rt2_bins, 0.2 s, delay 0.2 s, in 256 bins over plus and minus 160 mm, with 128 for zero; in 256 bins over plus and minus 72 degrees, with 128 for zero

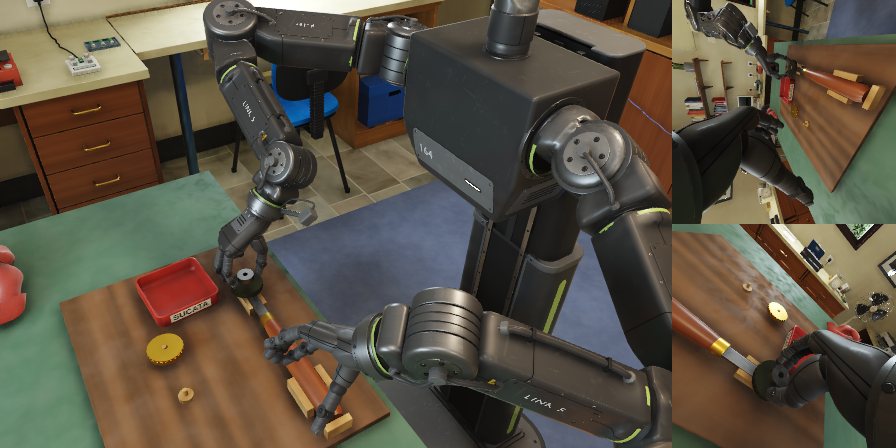R 453 -101 64, -2 1 -100, 100 -2 -2, 32, tips 13 17 105, 20 62 106, 5 62 106, -8 34 55, -18 33 50. L 515 218 178, 64 -6 -76, 9 100 0, 81, tips 13 10 103, 18 -89 104, 3 -90 105, -11 -90 102, -24 -88 86. Base. Camera 684 566 723, -41 -67 -62, -86 51 1

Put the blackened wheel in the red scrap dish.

0 129 127 128 127 127 87 153 128 128 128 128 128 128 128 128 128 128 128 128 128 128 128 128 129 128 128 128 128 0 128 128 128 128 128 128 128 128 128 128 128 128 128 128 128 128 128 128
